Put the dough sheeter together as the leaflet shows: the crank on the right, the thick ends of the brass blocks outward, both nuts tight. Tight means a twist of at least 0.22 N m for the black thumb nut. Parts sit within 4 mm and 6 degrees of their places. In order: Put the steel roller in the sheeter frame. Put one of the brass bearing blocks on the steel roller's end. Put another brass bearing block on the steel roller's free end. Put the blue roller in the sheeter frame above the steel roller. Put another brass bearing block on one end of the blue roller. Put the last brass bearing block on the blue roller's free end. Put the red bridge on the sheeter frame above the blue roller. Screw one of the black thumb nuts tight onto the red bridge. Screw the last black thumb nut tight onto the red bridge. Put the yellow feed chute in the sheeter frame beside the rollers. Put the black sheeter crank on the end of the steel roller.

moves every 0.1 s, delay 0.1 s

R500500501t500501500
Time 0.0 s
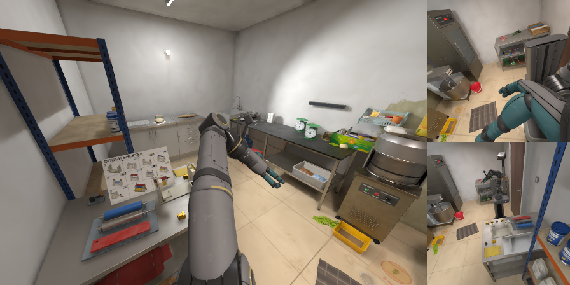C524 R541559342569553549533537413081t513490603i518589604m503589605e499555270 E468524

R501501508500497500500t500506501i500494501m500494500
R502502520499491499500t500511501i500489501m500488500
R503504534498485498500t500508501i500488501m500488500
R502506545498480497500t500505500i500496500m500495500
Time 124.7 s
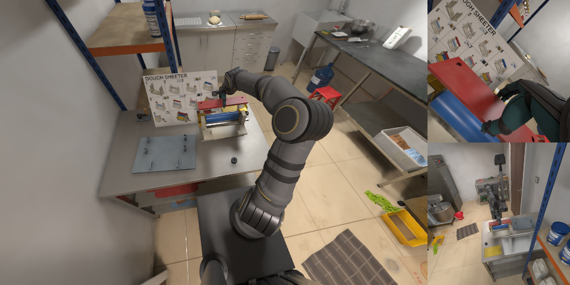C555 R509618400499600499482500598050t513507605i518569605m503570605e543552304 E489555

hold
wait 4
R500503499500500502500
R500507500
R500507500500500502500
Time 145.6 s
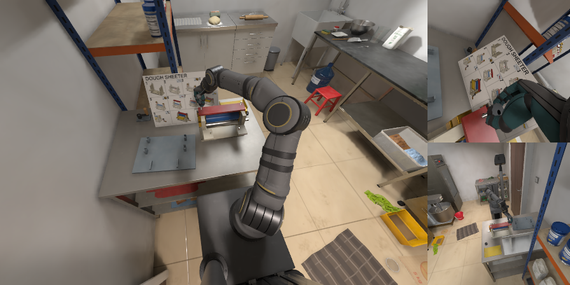C555 R480618399498600500439499580024t512519604i517554605m505558605e543560315 E489555

hold
R498501498501500499500
R497503497503500497500
R496505497
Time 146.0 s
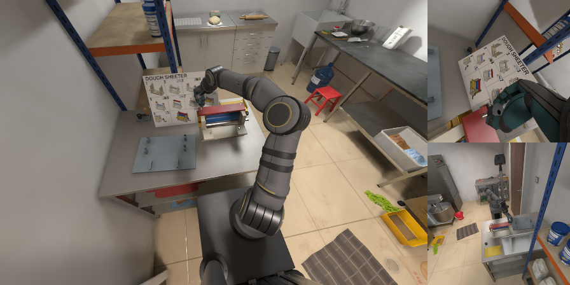C555 R480618399499600500440499580024t512519604i516554605m504558605e542560315 E489555

R498506499
R500507500
R501507501
hold
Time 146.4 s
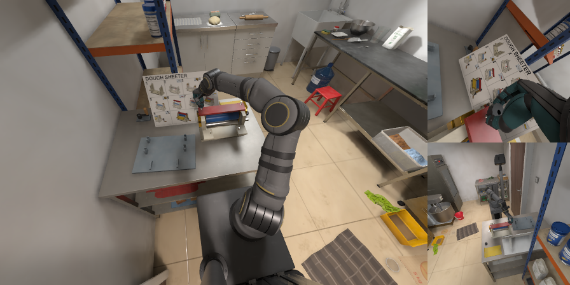C555 R479620398501600502439499580024t512519604i516554605m504558605e541559315 E489555

hold
hold
R500504500t503524492
R500507500
R500510500
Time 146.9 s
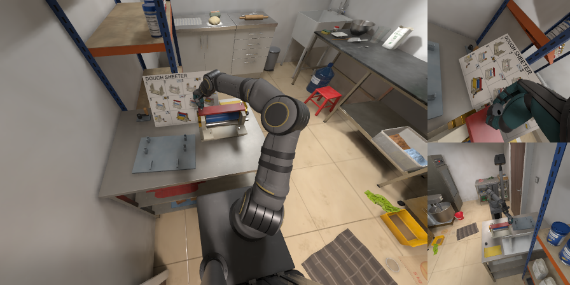C555 R479621398501600502439499580024t512519604i516554605m504558605e541559315 E489555

R501508501
R501506501t502528490i500487495m500487495
Rt502531489i500485495m500486495
Rt503533486i500483493m500485494
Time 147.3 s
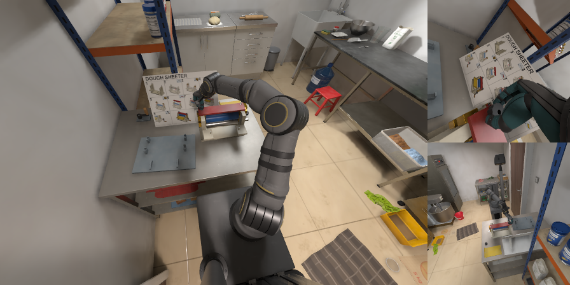C555 R479623399501600503439498580023t513520604i516553604m504557605e541560316 E489555

R501505501i500483494
hold
Rt502526491i501487496m500489496
R499503502501500501500t500509498i500496499m500496499
R497501504503500503500t500499500i500501500m500501500
